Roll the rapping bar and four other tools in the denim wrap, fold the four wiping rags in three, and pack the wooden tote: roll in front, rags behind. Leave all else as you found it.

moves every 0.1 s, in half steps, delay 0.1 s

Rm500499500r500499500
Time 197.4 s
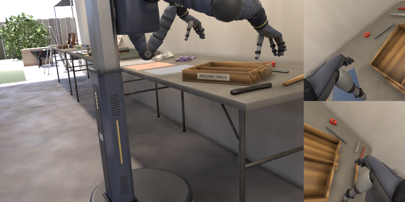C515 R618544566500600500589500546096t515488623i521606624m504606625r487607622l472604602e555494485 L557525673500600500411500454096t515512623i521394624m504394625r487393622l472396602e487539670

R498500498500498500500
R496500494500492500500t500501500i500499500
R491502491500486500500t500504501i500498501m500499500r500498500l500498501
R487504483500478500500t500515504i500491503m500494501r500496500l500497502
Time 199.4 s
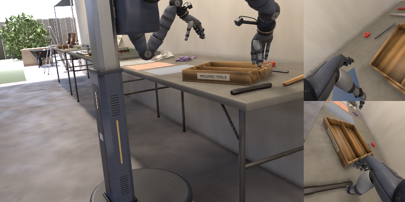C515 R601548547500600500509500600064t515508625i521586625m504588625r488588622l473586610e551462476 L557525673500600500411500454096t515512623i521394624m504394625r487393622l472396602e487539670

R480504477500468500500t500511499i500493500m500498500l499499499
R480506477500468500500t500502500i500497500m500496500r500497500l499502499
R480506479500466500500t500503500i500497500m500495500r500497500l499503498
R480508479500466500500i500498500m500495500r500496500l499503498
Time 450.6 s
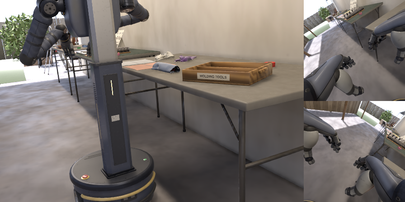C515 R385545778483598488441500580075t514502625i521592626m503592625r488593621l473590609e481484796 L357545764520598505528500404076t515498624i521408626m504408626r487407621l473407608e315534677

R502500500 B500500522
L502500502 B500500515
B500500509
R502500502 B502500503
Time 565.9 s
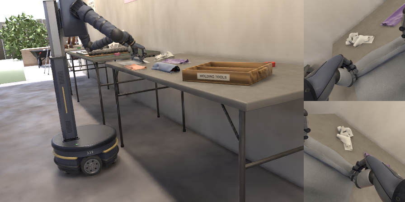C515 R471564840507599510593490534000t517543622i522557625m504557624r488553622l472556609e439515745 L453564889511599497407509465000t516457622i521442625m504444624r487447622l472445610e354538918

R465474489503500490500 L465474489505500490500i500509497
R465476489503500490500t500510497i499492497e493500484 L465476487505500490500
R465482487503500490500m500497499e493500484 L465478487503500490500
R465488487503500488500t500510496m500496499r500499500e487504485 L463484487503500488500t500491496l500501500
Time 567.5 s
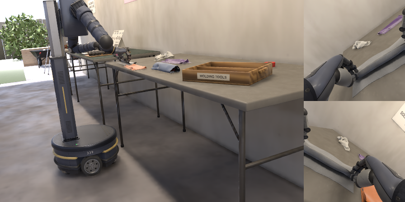C515 R443567830538590521585457531000t516543622i521558625m504556625r488552622l473554609e422524733 L426567879543590508415543468000t517457622i521443625m504444624r487448622l472446609e318538915

R494506498 L494506498
L498502500
R500500500
hold
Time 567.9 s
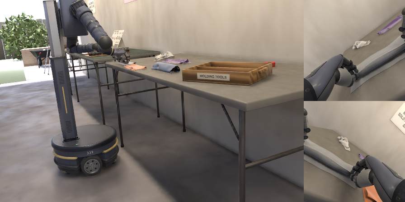C515 R442569830540589522584455531000t516543622i521558625m504556625r488552622l473554609e421524733 L424569878544589509416545469000t517457622i521443625m504444624r487448622l472446609e316538914

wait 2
R498500498500500498500 L496500500502500498500
R496500496 L494502498t500491497
R492502495500500498500t500506498i500493498m500497499r500501500l499501500 L492502497500500498500t500495499i499507498m500502500r500498500l500498500
R492500495500500498500t499496501i500499499m500502500r500506500l500506500 L492502497500500498500t499505501i499500499m500497500r500493500l500495500
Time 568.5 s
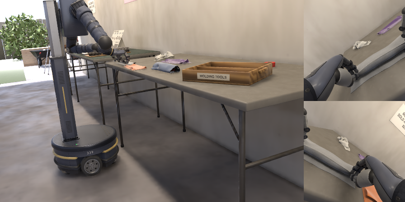C515 R441569829541589522583454531000t516543622i521558625m504556625r488552622l473554609e420524733 L423569878545589510417546469000t517457622i521443625m504444624r487448622l472446610e315538914

R494498496t499488502i500505500m500506500r500511500l499510500 L494500498t498512502i500495500m500493501r500490500l500492500
R496498498t499489502i500504500m500505500r500508500l500508500 L496498500i500496500m500494501l500493500
R492496499t499486501i500509500m500509500r500509500l500507500 L492494499t499513502i500491501m500491501r500491500l500493500
R488490499500500502500t500495500i500503500m500504500r500504500 L488490497500500502500t500506500i500496500m500496500r500495500l500494500
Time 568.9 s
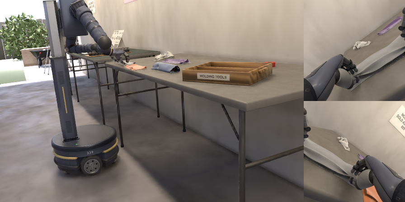C515 R440568828541588522583454531014t515533624i521561625m504561625r488562622l472563609e419525732 L422569878546588510417546469013t515467624i521439625m504438625r487438622l472438609e314537914

R484484495498500504500t500493500i500507500m500507500r500507500l500508500 L483484493498500504500t500507500i500493500m500493500r500493500l501492500e499496508
R483480493497500508500t500497500i500504500m500503500r500504500l500505500 L483478493497500508500t500502500i500497500m500498500r500497500l500495500
R492472497495500512500t500494500i500506500m500505500r500506500l500507500 L494472498495500512500t500505500i500494500m500495500r500495500l500493500
R502466502495500514500l500504500 L504468502495500516500l500496500
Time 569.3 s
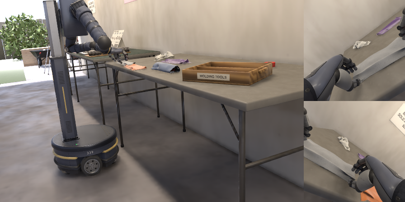C515 R437565827537591520585458532028t515526624i521568625m504568625r488569622l472570609e419525731 L419565876542590508415542468027t515474624i521432625m504432625r487432622l473430610e313537915

R514462505493500517500t500495500i500504500m500505500r500505500l500505500 L515462507493500519500t500505500i500495500m500495500r500495500l500495500
R525462508493500521500t500496500i500504500m500504500e537480513 L525460510493500521500t500504500
R541460515492500523500t500495500i500505500m500506500r500505500l500505500e548474521 L541460513491500521500t500506500i500495500m500495500r500494500l500494500
R554458520492500523500m500504500e550472526 L555462518492500523500t500504500r500496500l500496500
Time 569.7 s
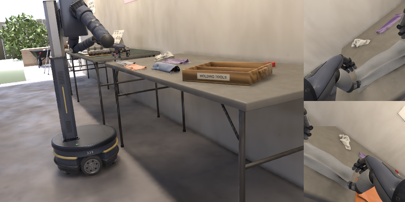C515 R440557829525596516590471533038t515520624i521574625m504574625r488574622l472576609e424522733 L422557878529596504410529467037t515479624i521427625m504427625r487426622l472424610e321539916

R562460524492500523500t500494500i500506500m500506500r500506500l500506500e550470530 L562464524492500523500t500506500i500494500m500494500r500494500l500494500
R562464524491500521500t500496500i500504500m500503500r500503500l500504500 L560466524492500523500t500504500i500497500m500496500r500497500l500497500
R548472521493500517500t500495500i500504500m500504500r500504500l500504500 L547472517493500517500t500505500i500496500m500495500r500496500l500496500
R531482512497500510500 L531480510497500510500
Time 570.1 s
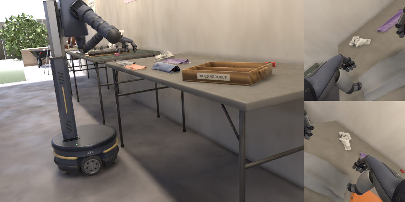C515 R452549833510599510593487534050t515515624i521580625m504579625r487580622l472582610e434516739 L434550882513599498407512465049t514485624i521421625m504421625r487421622l472418610e342540916

R514492505498500506500 L512490505
R502496502500500502500
R498500500 L500500500
hold
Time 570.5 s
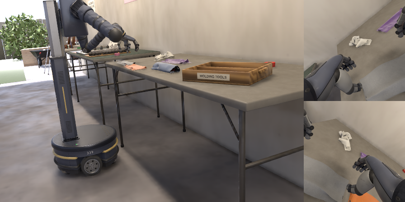C515 R455548834506599509593492534054t515512624i521581625m504581625r487582622l472584610e437514741 L437548883510599497407509465054t514488624i521419625m504418625r487419622l472416610e349540916

hold
hold
R512500501 L508498503
R526500504500500498500i500501500 L523498510i500499500r500499500
R549498508502500498500 L546498521500500498500
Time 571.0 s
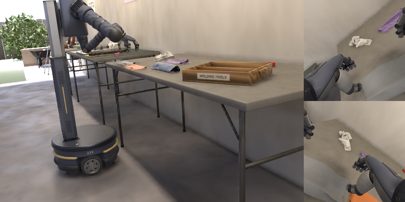C515 R455548834506599509593491534054t515512624i521581625m504581625r487582622l472584610e437514741 L437548883510599497407509465054t514488624i521419625m504418625r487419622l472416610e349540916

R567498513502500498500r500501500l501501500 L562498528500500496500l500499500
R581496514502500496500e519480509 L575496535502500496500e545484511
R585494516502500496500m500501500 L577494537502500496500t501501500
R585492516502500496500 L575494537502500496500
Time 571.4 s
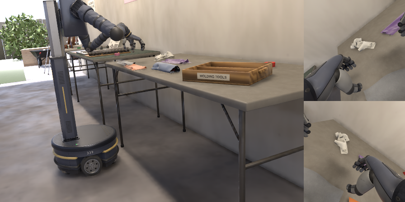C515 R469547837508599510593489534055t515512624i521582625m504581625r487582622l473585610e440511742 L450548889512599497407511465055t514488624i521418625m504418625r487418622l472415610e357538917

R575492517502500496500 L568496531502500496500
R557494512502500496500 L550496522500500496500
R537496507 L531496514500500496500
R516500501502500498500 L513498507
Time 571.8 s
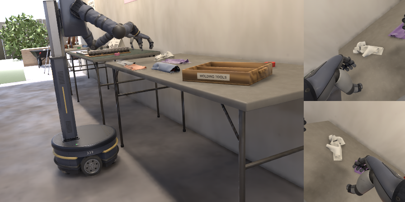C515 R485546840510599511593487534055t515512624i521582625m504582625r487582622l473585610e443509746 L464547895514599498407513466055t515489624i521418625m504418625r487418622l472415610e366535917

R504498500
L500500500
hold
L500500500
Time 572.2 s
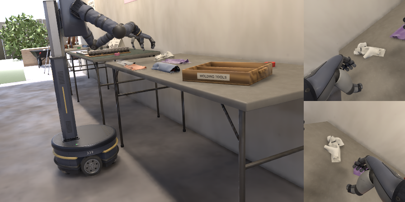C515 R487546840511599511593486534055t515512624i521582625m504582625r487582622l473585610e443509747 L466546896515599498407514465055t515489624i521418625m504418625r487418622l472415610e367534917

hold
R498502500
L498500500
L498500500
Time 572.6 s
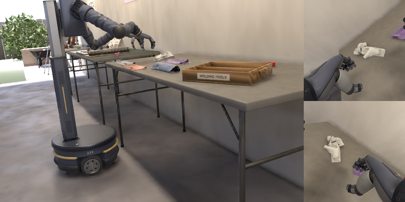C515 R487546840511599511593486534055t515512624i521582625m504582625r487582622l473585610e443509747 L466546896516599498407514465055t515489624i521418625m504418625r487418622l472415610e367534917

hold
hold
B502500501
B508500503
B511500504
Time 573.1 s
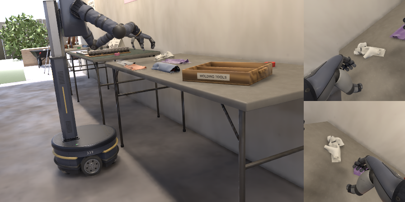C515 R487546841511599511593486534055t515512624i521582625m504582625r487582622l473585610e444509747 L466546896516599498407514465055t515489624i521418625m504418625r487418622l472415610e367534917

B508500503
hold
B501500501
B501500501
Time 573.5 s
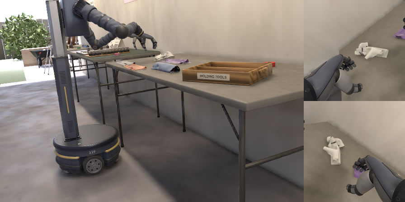C515 R490547843510599511593486535055t515512624i521582625m504582625r487582622l473585610e447509749 L469547899515599498407513465055t515489624i521418625m504418625r487418622l472415610e369534919

B503500501
B504500501
B505500502
B506500502
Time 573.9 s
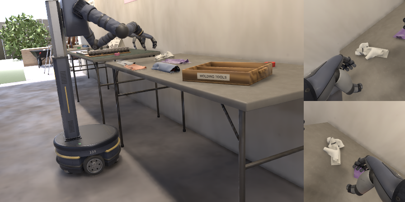C515 R491546844511599512592486535055t515512624i521582625m504582625r487582622l473585610e448509749 L469546899516599498408514464055t515489624i521418625m504418625r487418622l472415610e370534919

B507500502
B507500503
B508500503
B509500503
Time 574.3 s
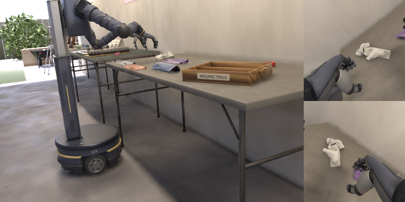C515 R493546846511599512592486536055t515512624i521582625m504582625r487582622l473585610e451509751 L471546901516599498408514464055t515489624i521418625m504418625r487418622l472415610e371534920

B509500503
B510500504
B510500504
B511500504
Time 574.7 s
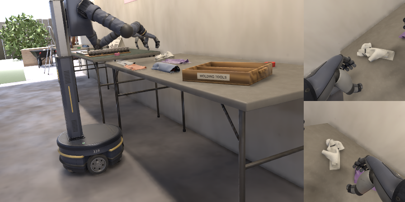C515 R496546848510599512592486537055t515512624i521582625m504582625r487582622l473585610e456509753 L474546904516599499408514463055t515489624i521418625m504418625r487418622l472415610e374534922

B511500504
B511500504
B511500504
B511500504
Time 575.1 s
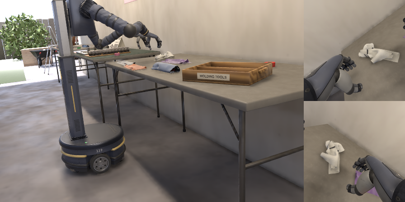C515 R501546852510599512591486538055t515512624i521582625m504582625r487582622l473585610e461509756 L477547907516599499409514462055t515489624i521418625m504418625r487418622l472415610e377534924

B511500504
B510500504
B510500504
B510500504
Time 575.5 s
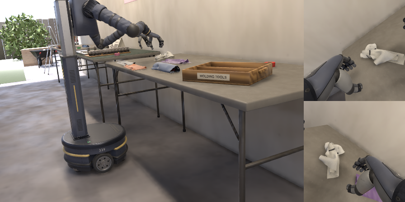C515 R504546855510599512591486539055t515512624i521582625m504582625r487582622l473585610e466509759 L480547910516599499409514461055t515489624i521418625m504418625r487418622l472415610e380534926

B510500503
B510500503
B509500503
B508500503
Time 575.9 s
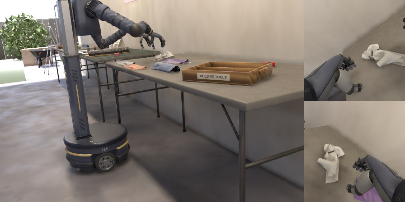C515 R508546859510599512591486540055t515512624i521582625m504582625r487582622l473585610e470509762 L483546913516599499409514460055t515489624i521418625m504418625r487418622l472415610e383534928

B507500503
B507500503
B506500502
B505500501
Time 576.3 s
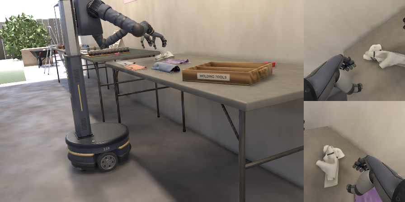C515 R511546861510599512590486541055t515512624i521582625m504582625r487582622l473585610e474509764 L486546915516599499410514459055t515489624i521418625m504418625r487418622l472415610e385534929

B504500501
B503500501
B502500501
hold
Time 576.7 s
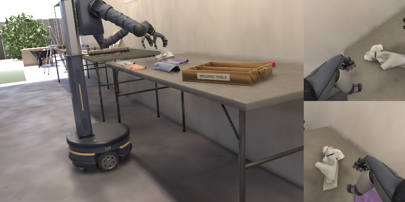C515 R512546863510599512590486541055t515512624i521582625m504582625r487582622l473585610e476509766 L487546917516599499410514459055t515489624i521418625m504418625r487418622l472415610e387534930

hold
hold
hold
hold
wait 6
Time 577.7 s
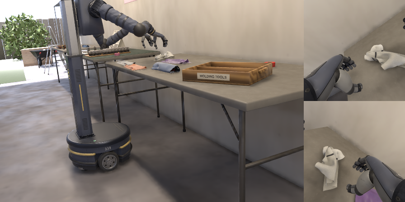C515 R512546863510599512590486541055t515512624i521582625m504582625r487582622l473585610e476509766 L487546917516599499410514459055t515489624i521418625m504418625r487418622l472415610e387534930

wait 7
R500500494 L505502492500496502500t500499500l500501500
R499498484 L513506479498490502500t500497500i500503500m500503500r500503500l500503500
R500498470500498502500 L525512462498482504500t500495500m500501500
R499498458500496502500m500499500r500499500l500499500 L534516447498474506500t500497500i500503500m500503500r500503500
R500500450498496502500 L540520437499470508500t500497500m500501500r500504500l500504500e565492451
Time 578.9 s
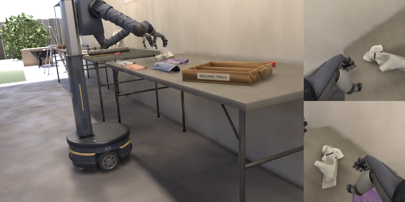C515 R512546860509599512590486542055t515512624i521582625m504582625r487582622l473585610e475508763 L490548913514599499413512452051t515486624i521420625m504420625r487420622l472418610e391535925

R500500450t500501500i500499500m501500500 L540526437497470508500t500493500i500504500m500503500r500505500l500505500e565484455
R498500450498498502500m500499500 L536530447499472508500t499500500i500501500e556486448
R496502450498496502500m500500501l500499500 L531534456498474506500t500496500i500503500l500503500
R499500452500496502500m500499500 L526538468498478506500t500499500i500503500m500503500r500501500
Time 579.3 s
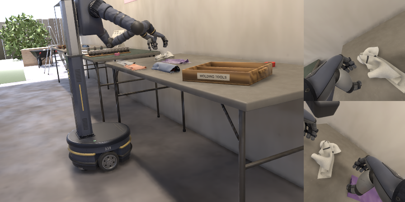C515 R512546849508599511589488544054t515512624i521581625m504582625r487582622l473584610e473505752 L498554900508600500425506434043t515481624i521424625m504422625r487425622l472423610e404533914

R499498456500498502500 L520538476498484504500t500496500i500502500m500501500
R500498466 L513530485498488502500t500490498i500505499m500503499e517494483
R499498480498498502500 L507520491498492502500t500498500i500501500m500501500e512492497
R499498492 L504510498t500493499i500504500m500503500
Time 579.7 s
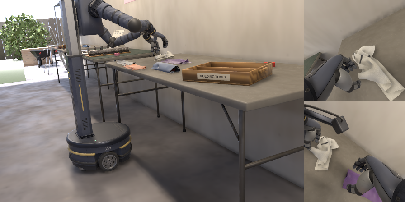C515 R512546840507599511588489545053t515513624i521581625m504581625r487582622l473583610e470501744 L502561895504600499434502425037t515477624i521426625m504425625r487426622l472424610e410532906

Lt500505501i500498501m500501501
hold
R500500498 Li500498500
Lr500501500
